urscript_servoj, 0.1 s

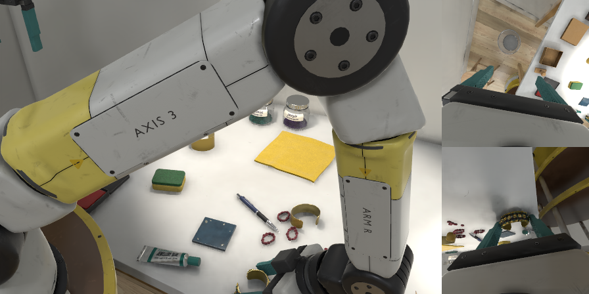R joints 54 46 -6 113 35 55 11, 359 -360 780, 12 70 -71, -99 16 -1, 72. L joints 13 19 -8 101 -7 57 -8, 540 350 1024, 0 0 -100, 17 -99 0, 110. Camera -65 -533 1402, 71 39 -58, 48 -88 0
servoj([0.9411, 0.8073, -0.1025, 1.9666, 0.6024, 0.9635, 0.1899]) # right
rq_move(88) # right
servoj([0.2323, 0.3337, -0.1399, 1.7561, -0.1196, 1.0024, -0.1326]) # left
rq_move(0) # left

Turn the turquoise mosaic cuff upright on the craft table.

servoj([0.9408, 0.7983, -0.1036, 1.9717, 0.6011, 0.9660, 0.1909]) # right
rq_move(99) # right
